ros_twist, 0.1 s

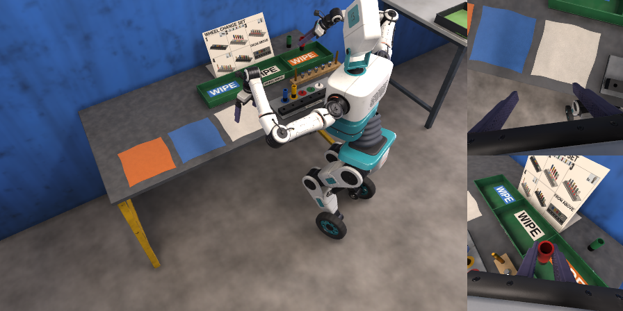R 534 -256 1016, 65 28 -71, 39 -92 0, 29. L 414 410 1019, 21 0 -98, 0 -100 0, 128. Base. Camera -493 1416 2264, 47 -46 -76, -76 -64 -8

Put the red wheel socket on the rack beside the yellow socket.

right_twist: {linear: {x: -0.128, y: 0.169, z: -0.004}, angular: {x: 0.01, y: 0.03, z: 0.54}}
right_gripper: {position: 0.000}
left_twist: {linear: {x: 0.000, y: 0.000, z: 0.000}, angular: {x: 0.00, y: 0.00, z: 0.00}}
left_gripper: {position: 0.128}
cmd_vel: {linear: {x: 0.000, y: 0.000}, angular: {z: 0.00}}
